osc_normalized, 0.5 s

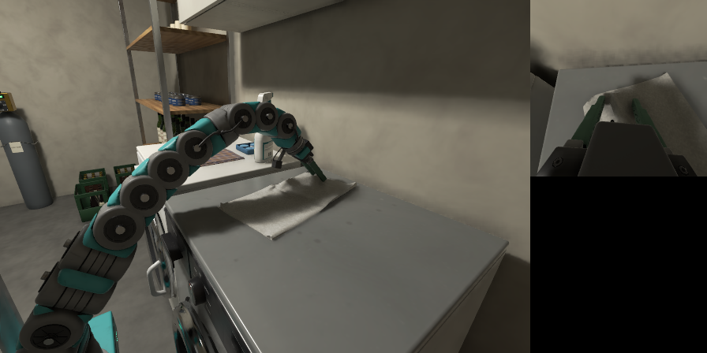R 812 -7 866, 66 -10 -74, -17 -98 -2, 50. Camera 233 -537 1155, 53 77 -37, 83 -56 2

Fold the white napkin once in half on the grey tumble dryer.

[0.005, 0.042, -0.008, -0.004, -0.006, 0.000, -0.59]
